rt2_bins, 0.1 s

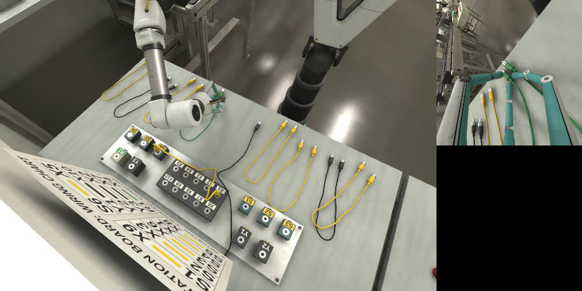R 277 -322 14, -78 -10 -62, 61 8 -79, 21, tips 0 -22 199, 13 6 199, -12 7 198. Base. Camera 772 -46 688, -40 -22 -89, -45 89 -2

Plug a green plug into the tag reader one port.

0 128 128 128 128 128 128 218 128 128 128 128 128 128 129 127 129 128 128 128
